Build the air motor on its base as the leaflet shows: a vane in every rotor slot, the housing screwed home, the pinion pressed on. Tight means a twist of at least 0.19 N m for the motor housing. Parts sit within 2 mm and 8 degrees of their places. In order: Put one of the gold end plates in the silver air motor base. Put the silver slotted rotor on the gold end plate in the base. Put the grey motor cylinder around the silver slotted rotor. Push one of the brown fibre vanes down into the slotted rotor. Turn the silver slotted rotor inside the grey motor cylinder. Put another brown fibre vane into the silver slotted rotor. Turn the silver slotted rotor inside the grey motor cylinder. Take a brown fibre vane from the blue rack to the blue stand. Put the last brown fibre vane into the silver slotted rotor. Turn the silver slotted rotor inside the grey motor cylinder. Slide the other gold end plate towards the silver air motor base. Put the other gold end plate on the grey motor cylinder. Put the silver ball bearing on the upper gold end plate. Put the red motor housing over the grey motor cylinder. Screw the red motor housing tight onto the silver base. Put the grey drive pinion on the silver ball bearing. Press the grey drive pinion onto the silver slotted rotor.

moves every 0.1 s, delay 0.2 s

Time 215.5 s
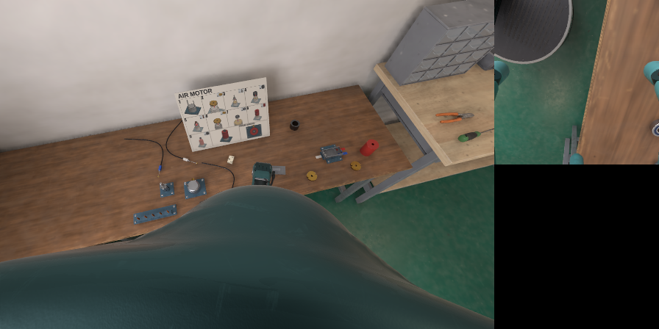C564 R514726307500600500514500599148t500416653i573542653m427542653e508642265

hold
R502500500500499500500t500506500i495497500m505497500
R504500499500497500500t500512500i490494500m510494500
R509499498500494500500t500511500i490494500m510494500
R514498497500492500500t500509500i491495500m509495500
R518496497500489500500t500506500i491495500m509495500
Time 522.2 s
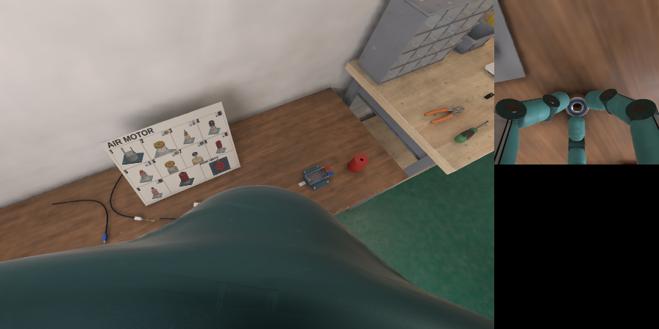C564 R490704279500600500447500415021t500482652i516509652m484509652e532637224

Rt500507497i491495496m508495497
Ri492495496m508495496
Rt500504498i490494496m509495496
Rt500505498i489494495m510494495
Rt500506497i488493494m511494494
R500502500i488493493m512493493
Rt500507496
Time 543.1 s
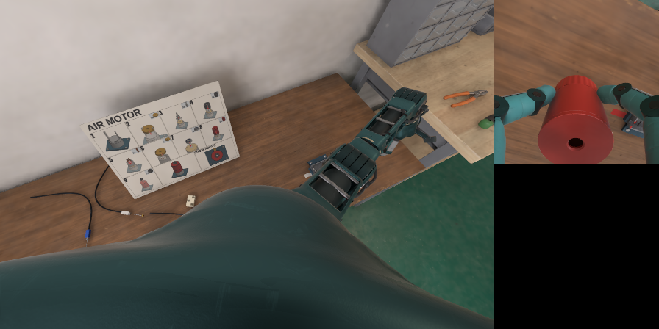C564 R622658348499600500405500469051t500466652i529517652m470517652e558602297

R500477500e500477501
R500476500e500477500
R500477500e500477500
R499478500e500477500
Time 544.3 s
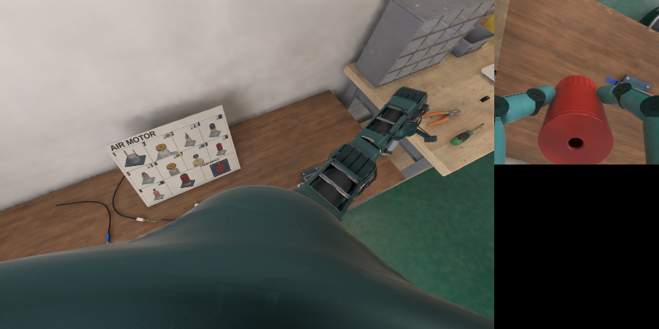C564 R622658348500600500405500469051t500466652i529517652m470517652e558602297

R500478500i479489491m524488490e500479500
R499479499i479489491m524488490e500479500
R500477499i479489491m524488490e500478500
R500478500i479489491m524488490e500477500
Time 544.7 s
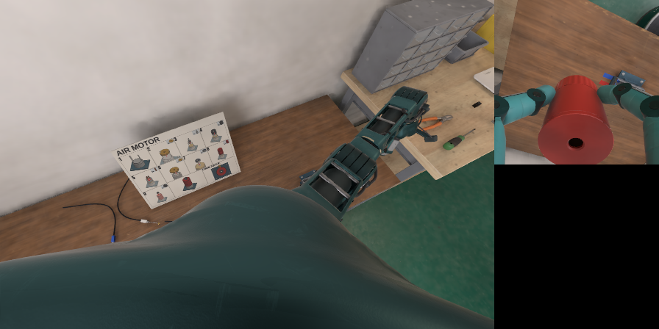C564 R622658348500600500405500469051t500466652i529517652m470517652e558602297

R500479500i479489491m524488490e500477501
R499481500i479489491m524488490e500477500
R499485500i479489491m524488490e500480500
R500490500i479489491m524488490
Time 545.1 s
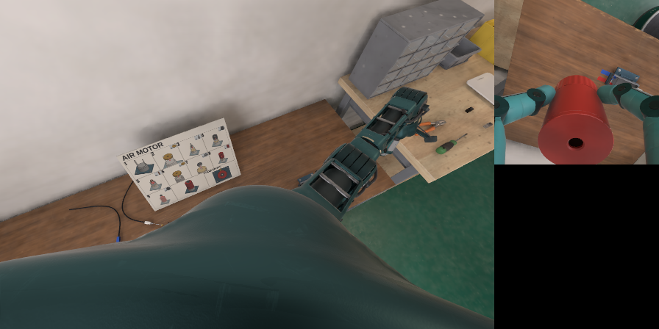C564 R622658348499600500405500469051t500466652i529517652m470517652e558602297

R500495500i479489491m524488490
Ri479489491m524488490
R500498500i479489491m524488490
Ri479489491m524488490
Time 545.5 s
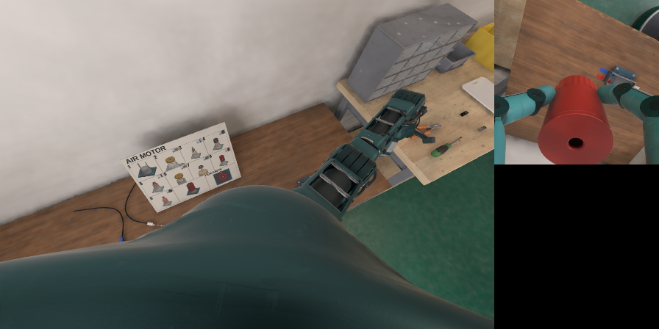C564 R622660348500600500405500469051t500466652i529517652m470517652e558602297

Ri479489491m524488490
Ri479489491m524488490
R497500500i479489491m524488490
R493501500i479489491m524488490
R487503500500498500500i479489492m524488490
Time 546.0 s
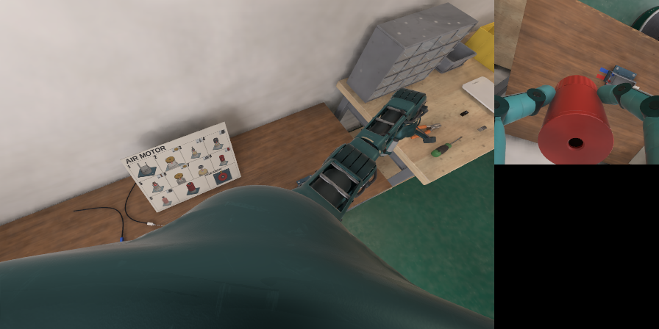C564 R622659348500600500405500469051t500466652i529517652m470517652e558602297

R481504500500497500500i479490492m524489490
R473506500500496500500i479490492m524489490
R466507500500496500500i479490491m524489490
R459509500499494500500i479490491m524489490
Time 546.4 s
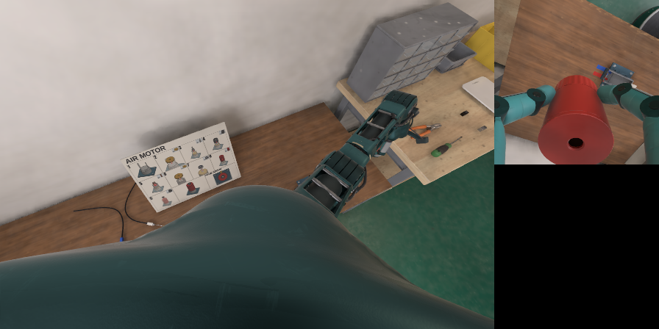C564 R616661348500600500406500467051t500466652i529517652m470517652e554608295

R454509500499493500500i479490492m524489490
R450510501500493501500i479490492m524489490
R447510501500493501500i479490492m524489490
R447510500500491501500i479490492m524489490
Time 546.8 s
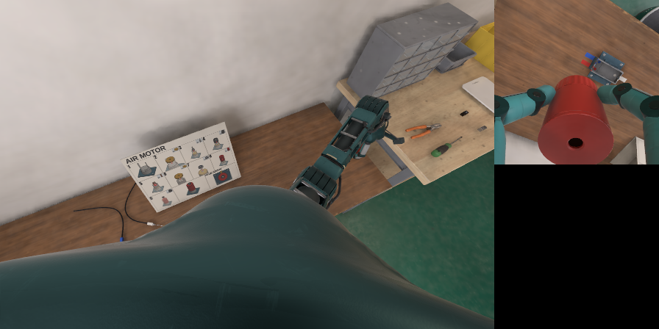C564 R599664348500600500409500459051t500466652i529517652m470517652e543619292

R448510499500490500500i479490492m524489490
R448510499500489500500i479490492m524489490
R447510500499488501500i479490492m524489490
R447509500499488501500i479490492m524489490
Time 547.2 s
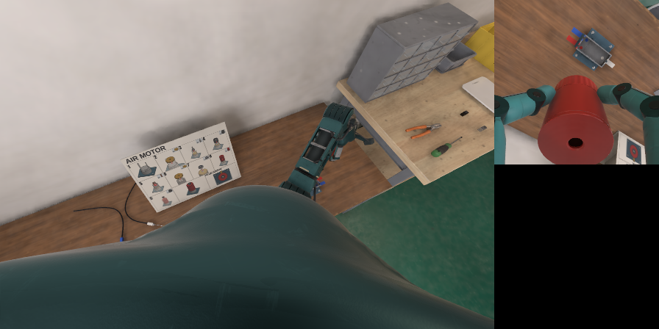C564 R577669348500600500415500447051t500466652i529517652m470517652e531630286

R447508500500488501500i479490492m524489490
R446508500500487500500i479490492m524489490
R446509500500487500500i479490492m524489490
R446510498500487501500i479490492m524489490
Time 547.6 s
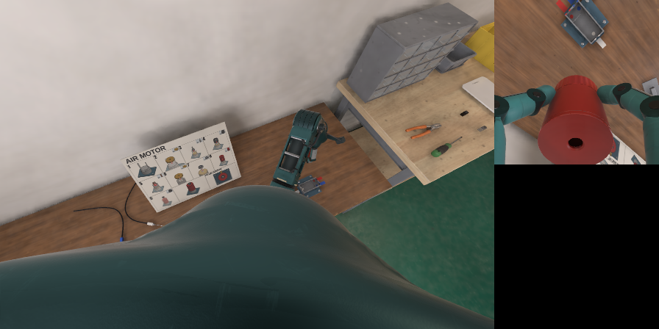C564 R555672348500600500425500434051t500466652i529517652m470517652e520636280

R446510497500487501500i479490492m524489490
R446509494500486501500i479490492m524489490
R446508491500485501500i479490492m524489490
R446508489500484501500i479490492m524489490
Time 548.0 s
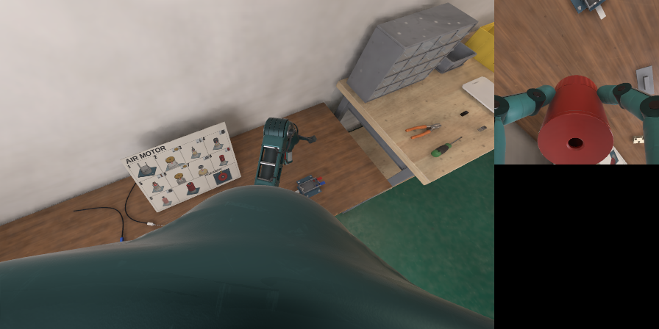C564 R533677348500600500439500421051t500466652i529517652m470517652e511639273

R446507488500484500500i479490492m524489490
R447506487500484500500i479490492m524489490
R448505486500484501500i479490492m524489490
R449505486500484501500i479490492m524489490
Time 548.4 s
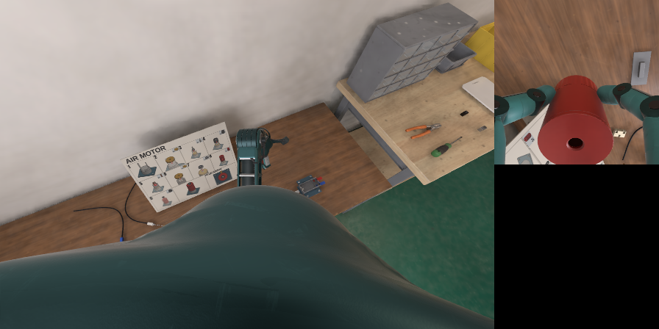C564 R510680343501600500459500409051t500466652i529517652m470517652e505642265

R450505485499483501500i479490492m524489490
R451505481499483501500i479490492m525489490
R451506476500482501500i479490492m525489490
R451506473500482501500i479491492m525489490
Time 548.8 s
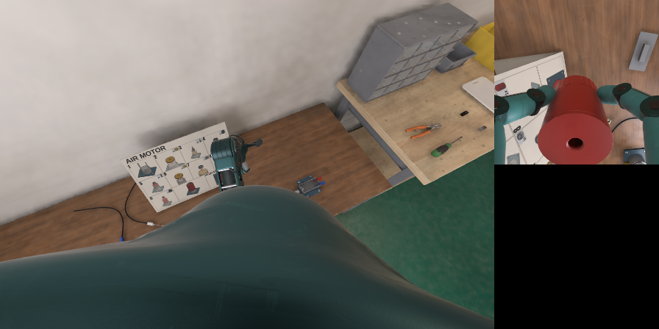C564 R490682337501600500481500402051t500466652i529516652m470517652e502643259

R452505472500481501500i479491492m525489490
R452504472500481501500i479491492m525490490
R453504471500481501500i479491492m525490490
R454503469499482501500i479491492m525490490
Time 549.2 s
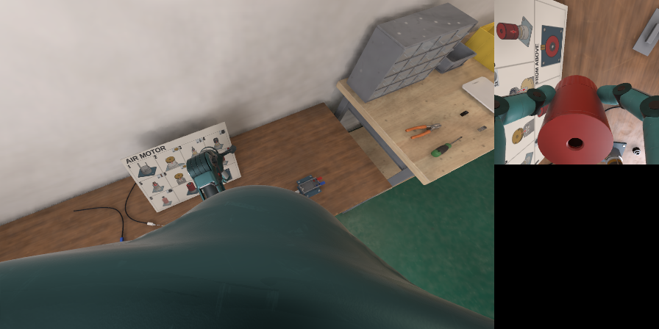C564 R470684326501600500508500400051t500466652i529516652m470517652e501644253

R456504467499481501500i479491492m525490490
R459504464499481501500i479491492m525490490
R463504461500480501500i479491492m525490490
R465504458500480501500i479491492m525490490
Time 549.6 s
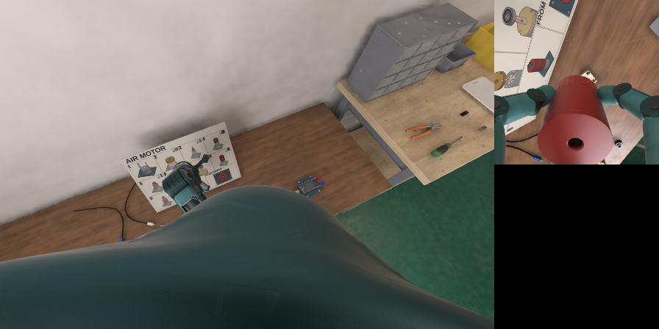C564 R451686313501600500534500406051t500466652i529516652m470517652e501644250

R466504457499480501500i479491492m525490490
R466504457499481500500i479491492m525490490
R466505457499481500500i479491492m525490490
R470504455499481501500i479491492m525490490
